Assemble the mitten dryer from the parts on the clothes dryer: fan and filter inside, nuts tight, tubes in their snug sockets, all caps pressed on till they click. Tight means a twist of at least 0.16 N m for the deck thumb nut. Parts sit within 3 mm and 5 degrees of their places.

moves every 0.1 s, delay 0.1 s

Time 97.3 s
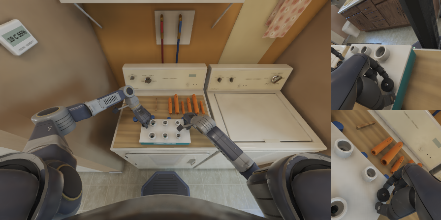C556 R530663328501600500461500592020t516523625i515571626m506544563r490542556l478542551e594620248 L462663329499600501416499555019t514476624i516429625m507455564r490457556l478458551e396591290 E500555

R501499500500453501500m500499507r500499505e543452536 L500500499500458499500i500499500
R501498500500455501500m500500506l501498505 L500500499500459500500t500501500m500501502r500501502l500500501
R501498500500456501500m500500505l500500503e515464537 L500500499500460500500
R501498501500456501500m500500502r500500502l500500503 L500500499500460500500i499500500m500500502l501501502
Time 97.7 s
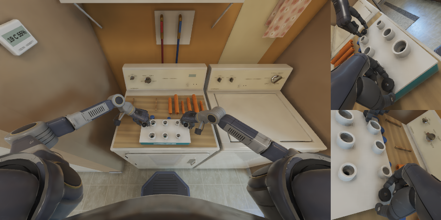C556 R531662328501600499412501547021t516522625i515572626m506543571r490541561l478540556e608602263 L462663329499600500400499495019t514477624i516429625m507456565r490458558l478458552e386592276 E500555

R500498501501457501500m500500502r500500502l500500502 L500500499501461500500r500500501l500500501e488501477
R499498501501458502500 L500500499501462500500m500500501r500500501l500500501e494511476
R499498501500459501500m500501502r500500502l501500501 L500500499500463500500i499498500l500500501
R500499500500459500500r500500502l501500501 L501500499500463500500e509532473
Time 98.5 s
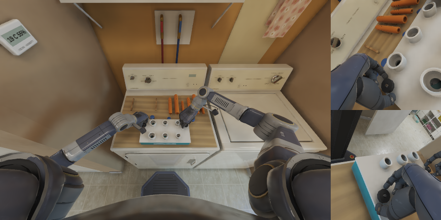C556 R530662328500600500432500426020t516522625i515571626m506544574r490540566l479539559e592593293 L463662329500600500467500406020t514477624i515428626m507456568r490459561l478460555e395616251 E500555

R500499499500480500500t500505500i500493500 L498500499500480501500i500507499
R500499499500494500500t500505500 L499500499500494501500t500496500
R500499499500504500500t499504499i500495498 L500500498500504501500t500499500
R500500499500520500500t500508498i501491497m500500498r500500498l500500498 L500501498500519501500t501495499i501506499m500500498r500499498l500500499
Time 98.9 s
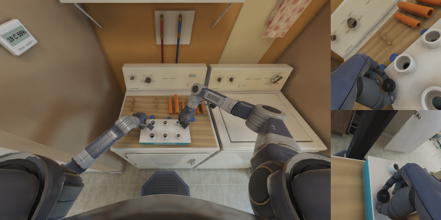C556 R530662328500600499444499417015t516525625i515567626m507544574r490540566l479539559e589592296 L462662329500600500481500402015t515475624i515433625m507456574r490460566l479461560e399620249 E500555

R500500499500537500500t500510497i501489497m500500497r500500497l501500497e526509474 L501501498500534500500t501491498i502510498m500500497r500500497l501500497
R500500499501544500500t501511497i502488497m500500497 L501500498499540500500t501491498i502511497m500500497r500500497
R500499499501543500500m500500497r500500497l501501497 L500500498499539500500t500491498m500500497r500500497l501500497
R501499500500540500500t501507499i501492498m500500497r500500497e521509466 L500500498500538499500m500500497r500500497
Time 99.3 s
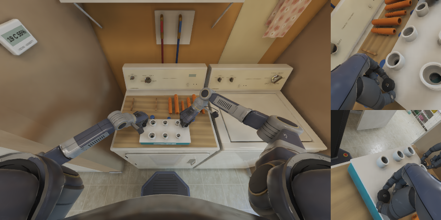C556 R530662328500600500407500464014t515526624i516566625m507544570r491540562l479539556e600597282 L463662329499600500433499426013t516473624i515434625m507456571r490460563l479461556e385602261 E500555

R501499500500539500500t501504500i500495499m500500497l500500498 L499500498500537499500m500500497r500500497l500500498e490459533
R501499499500539500500t501504499i500494498m500500497r499501498l500501498 L499500499500536500500m500500497r500500497l500500498
R501500499500539500500t501506499i501491498m500500497r499501498e514504471 L499500499500536500500t500493498m500500497l500500498
R501500499500540499500t500507498i501490497m500500497r500501498 L500500498500537500500t499493498m500500497r499499497l500499498
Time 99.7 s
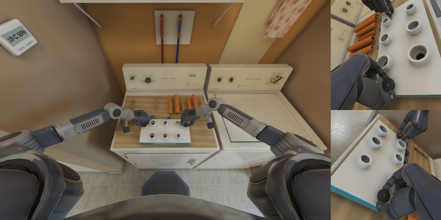C556 R530662328500600499402500522014t516526624i515567625m507544566r490541559l479541553e607599269 L462663329499600501404499472013t516472624i515433625m507456567r491460559l479461554e383590272 E500555

R501500499500540499500t500509498i501488497m500500497r500501498l500501498 L500500498499538500500
R501500499501540500500t501509498i502487497m500501498r500501498e497520472 L499500498499538499500m500500497l500499499
R501500498501541500500i502487497 L499500499500538500500
R501500498500543499500t501506499i501491498r500501498 L499500499500540500500m500499498r500499499l500499499e525495534
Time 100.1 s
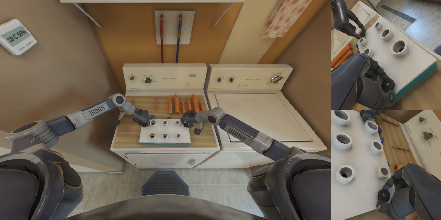C556 R530662328499600500433499574014t515527624i516567626m507545563r490542557l478542551e606608256 L463663329500600501404500529013t515472624i515433625m507456563r490459557l478460552e391592282 E500555

R501500499500546499500t500504499i500492498r500501499 L499500498500543501500
R501500500500549499500t501505498i501490497 L499500499500545501500
R501500499500550499500 L499500499500545500500t500494499i502510498r500498499l500499499e535489534
R502500499500543499500t501507499 L499500499500538500500
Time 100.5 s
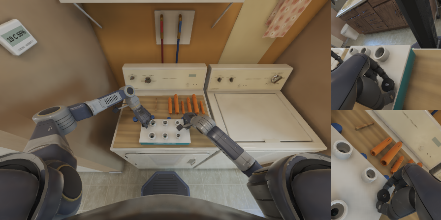C556 R530662329499600500499499600015t516526624i516566625m507545563r490543556l478542551e584627245 L463663329501600500443500582014t515473624i515433625m507455563r490458556l478459551e404588297 E500555

R502500498500524499500t501509499i501490498 L499500499500521501500t500493498i502511497
R501499497t500509498 L499500499500507501500
Rm500500499
Rt500509498i501488497
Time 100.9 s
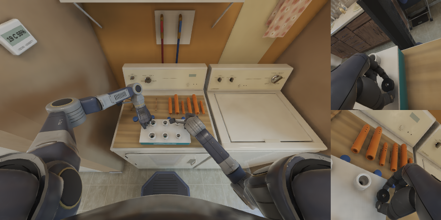C556 R530662328499600501521499598014t517527624i516566626m507545563r490543556l478542551e575631244 L463662329501600500460501592014t515473623i515433625m507455563r490457556l478458551e409586301 E500555

R500500499500500500500t499510498
hold
R501499498
Rt500510497
Rt500508498i501491498 Lt501494499i501508498
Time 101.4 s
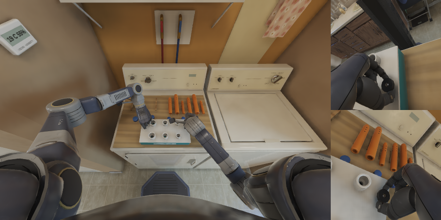C556 R530662329499600501521499598014t516526624i515566626m507545562r490543556l478542551e575631244 L463662329501600500460501592014t515473623i515433625m507455563r490457556l478458551e409586301 E500555

R501500498500497499500t500503499i500497499 L499499499501497500500t500498500i500503500
R501500498500493498500t500499500i500501500 L499499499501493500500t500501500i500499500
R501500498499478499500t500498500i500502500 L499500499501480500500t500502500i500498500
R501500498499463500500t499497500i500503500 L500500499500466500500t500502500e475507479
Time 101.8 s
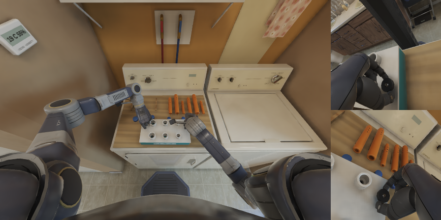C556 R530662328500600500506500600017t517525624i515568626m507545562r490543556l478542551e581629245 L462662329500600500447500585016t514474624i515431625m507455563r490457556l478458551e405588298 E500555

R501500498500454500500t499496500i500503500 L501500499500458500500
R500500498500451500500t499498500 L501500499500455500500e469509467
R500500498500453501500t500499500i500502500m500500501 L500500499501457500500
R500499499500456501500m500499503r500499502l500499501 L500500499501460500500e476506468
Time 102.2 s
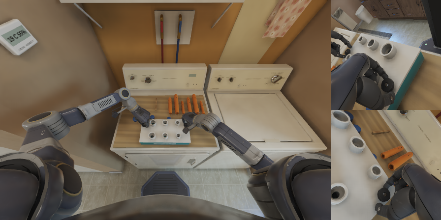C556 R530662328501600500441501581021t516522624i515571626m507545563r490543556l478542551e603611255 L462663329499600500407499536017t514475624i515431625m507455563r490457556l478458551e392591285 E500555

R500499500500458501500m500499505e524454538 L500500499500462500500
R501499501500459501500m500499505l500499501 L500500499500463499500
R501499501500459501500t499500500m500499505r500500502l501498503 L499500499501463499500e485497477
R500498500500460501500 L499500499500463500500e489498480
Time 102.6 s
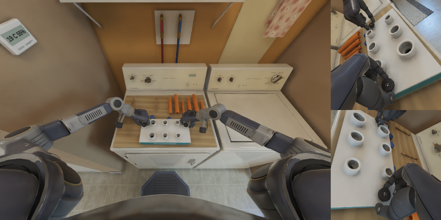C556 R531662328501600500405501531021t516522624i515572626m507544569r490542559l478540553e609595269 L462662329500600500402500479017t514475624i515431625m507455563r490457556l478458551e384591273 E500555

R499498500500461501500r500500502 L500501499500464500500i500499500e495510479
R499499500500461501500m500500502r500500502l500500502 L501501499500464500500e500520477
R499499499500461501500m499500503l500500502 L500500499500463501500i500499500
R500499499500460500500r500500502 L499500499500462501500
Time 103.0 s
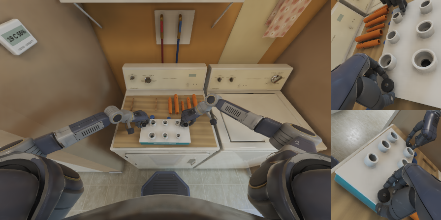C556 R530662328499600499404499472021t515522624i515572626m506543572r490542561l479539556e602594282 L463662328500600500427500431017t514475624i515431625m507455563r490457556l478458551e384599263 E500555

R500500500501457500500i500499499l500500502 L499500500500460500500
R500500500501455500500i500498499m500501502r500499504l500500503e467489538 L499500501500457501500t501501500i500499500m500501503r500501502l500501502
R500499499500463500500t500505500i500495500 L499500500500464501500t501497501i500503501m499501512r500503510l501503509
R500499499500479500500i500496500 L499500499501479501500
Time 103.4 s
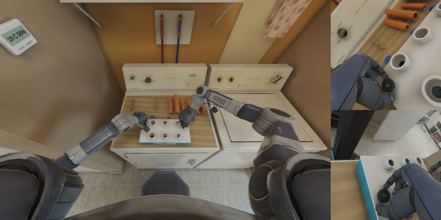C556 R530662328499600500438499421019t515523624i515570625m506544574r490541565l478539559e591590296 L463662329501600500478500403017t515475624i515431625m507457567r490459559l478460554e398618251 E500555

Ri500496500 Lt500499500i500505500r500501507
R500500499500503499500t500501500i500499500 L500500498500503501500t500497499i500503499m500500501r500500502
R500500499500518499500t500504499i500495499m500500499r500500499l500500499 L500501499499517501500t501493498i501506498m500500498r500500498l500500499
R500500498500535500500t501509498i501491498m500500497r500500497l501500497e525508475 L500501498499533500500t501488497i501510497m500500497r500500497l501500497
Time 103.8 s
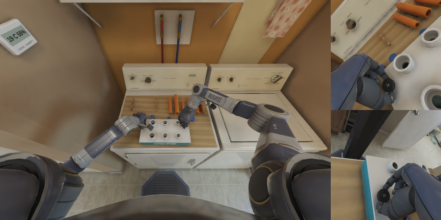C556 R530662328500600500434500425015t515526624i515568625m506544574r490541566l478539559e591591295 L462662329499600500473500404014t515474624i515434625m506456573r490460565l479461559e396617251 E500555

R500500498500543500500t501511497i501489497 L500501498500540500500m500500497r500500497
R501500499500542500500t502510498m500500497r500500497l501501497e527509466 L501501498500540500500i502511498m500500497r500500497l501499497e470450533
R501499499501540501500t502511498m500500497r499500497l501501497 L500501498499538500500m500500497r500500497
R501499499501539500500m500500497e521506467 L500501498499536500500i502511497m500500497r500500497l500500498
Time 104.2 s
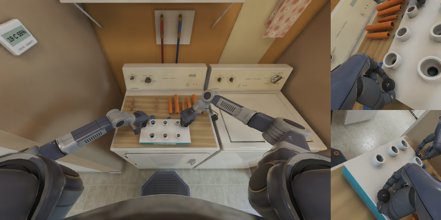C556 R530662328500600500402500478014t514527624i515567625m506544570r490541561l479540555e603595280 L462662329499600500424500435013t516473624i515433626m506456569r490460561l479460555e383596265 E500555

R501500499500539500500m500500497r500500497l500500498 L500501498499536500500m500500497r500500497l500500498e500477526
R501500499500539500500 L499501499500536500500
R501500498500539500500i501489498m500500497r500501497l500500498e508512471 L500501498500537499500t499491498m500500497r500499498l500499498
R500500498500539500500e501520470 L500500498499538500500
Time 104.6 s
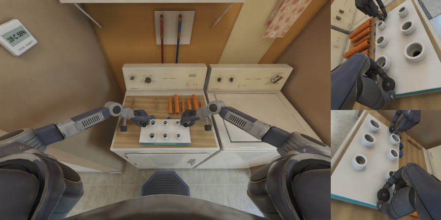C556 R530662328500600500407500537013t515528624i515568625m506544567r490541558l479540553e609597267 L462662329500600501401500483013t516472624i515433625m506456566r490460558l479460553e384591274 E500555

R500500499500540500500t502508498i502487497m500500497l500501498 L500500498499538500500
R500501499500541500500m500500497r500501498 L500501499500539500500m500499498r499499499l500499499
R500500499500543499500 L499500498500540500500e524496533
R500500499500546499500e456552469 L499500498500542501500
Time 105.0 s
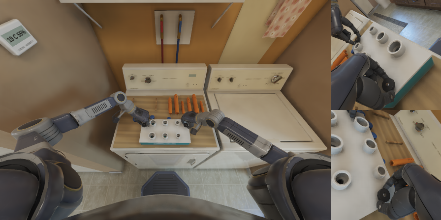C556 R530662328499600500446500584013t515527624i516567625m506544563r490542556l478541551e603612253 L462663329501600501409500541013t515472624i515433625m506455563r490459557l478459552e393591286 E500555

R501500499500548499500 L499500499500545501500r500499499
R501500499500549499500 L499501499500545501500e536491534
R501500499500544499500 L499500499500540500500
R501500498500526499500t501511497i501490497m500501500r499501500l500501500 L499500499500524500500
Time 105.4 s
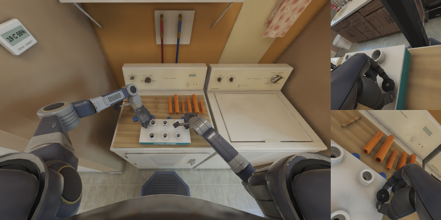C556 R530662329499600501513499599014t516526624i516566625m506544563r490542556l478541551e578630244 L462662329501600500453500588013t514472624i515433625m506455563r490458556l478458551e406587299 E500555

R500500497499509498500
hold
hold
R501500498500498500500t500507498i500492498 L499500499500498501500t500494499i501508499
